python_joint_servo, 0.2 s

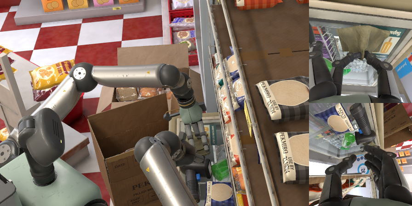R joints -11 115 66 141 -73 27 60, 416 -221 1008, 57 23 -79, -38 92 0, 19, tips 0 -19 145, 23 17 147, 0 18 147, -23 17 147. L joints 121 -2 -111 63 -70 34 24, 628 -73 874, 14 -18 -97, 73 68 -1, 2, tips 0 15 147, 23 -90 139, 0 -4 142, -23 -104 128. Torso joints 478. Camera -379 -1018 2109, 52 60 -61, 69 -71 -11
right.servo_j([-0.186, 2.002, 1.156, 2.455, -1.269, 0.463, 1.052])
right.gripper.move(0.019)
right.move_thumb(0.000, -0.019, 0.145)
right.move_index(0.023, 0.017, 0.147)
right.move_middle(0.000, 0.018, 0.147)
right.move_ring(-0.023, 0.017, 0.147)
left.servo_j([2.110, -0.039, -1.941, 1.106, -1.214, 0.589, 0.413])
left.gripper.move(0.002)
left.move_thumb(0.000, 0.015, 0.147)
left.move_index(0.023, -0.090, 0.139)
left.move_middle(0.000, -0.004, 0.142)
left.move_ring(-0.023, -0.104, 0.128)
torso.move(0.478)

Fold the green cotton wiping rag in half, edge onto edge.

right.servo_j([-0.188, 2.001, 1.155, 2.456, -1.269, 0.461, 1.052])
right.move_thumb(0.000, -0.020, 0.145)
left.servo_j([2.119, 0.024, -1.892, 1.197, -1.209, 0.521, 0.495])
left.gripper.move(0.000)
left.move_thumb(0.000, 0.011, 0.145)
left.move_middle(0.000, 0.001, 0.140)
